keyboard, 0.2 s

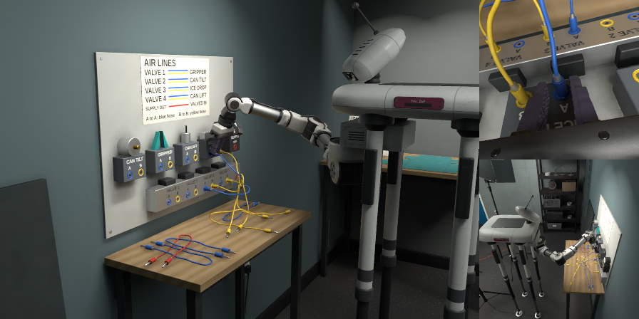R -101 339 1959, -34 92 21, -51 1 -86, 27. Base. Camera 1491, 0 19 98, 100 0 0

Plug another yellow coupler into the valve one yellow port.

> d23 r21 s15
